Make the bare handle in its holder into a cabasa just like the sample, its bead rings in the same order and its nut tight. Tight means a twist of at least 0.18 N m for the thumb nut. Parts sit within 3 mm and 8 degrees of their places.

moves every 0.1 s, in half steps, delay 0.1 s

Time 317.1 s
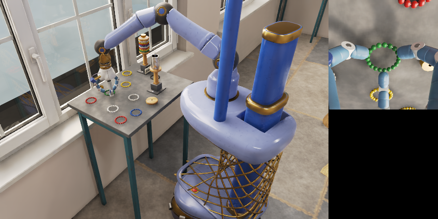C537 R422694554499600499461500592048t500468635i528515635m473516635e494595559

Rm503498499
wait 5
Rt500502500
hold
hold
hold
Ri496499499
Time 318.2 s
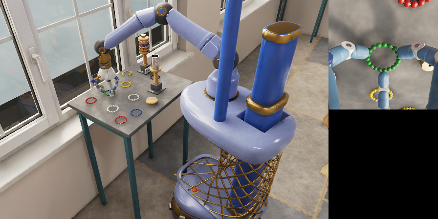C537 R422694554499600499461500592048t500468635i528515635m473516635e494595559

hold
hold
hold
hold
hold
hold
hold
hold
hold
hold
hold
Rt500502499
hold
hold
hold
Rm503498499
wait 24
R500494500
R500490500
R500482500
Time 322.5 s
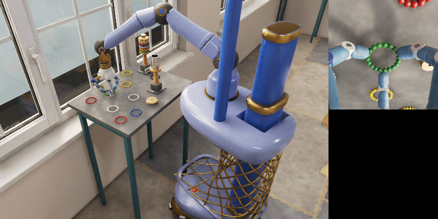C537 R422693554499600499461500592048t500468635i527515635m473516635e495595558

R500474500
R504464501
R510458501
R518456501
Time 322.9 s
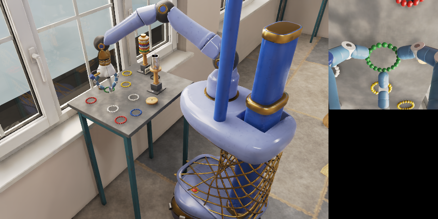C537 R422687554499600499461500592048t500468635i527515635m473516635e497590558

R525454503
R534452506
R541452507
R544450507e544458507
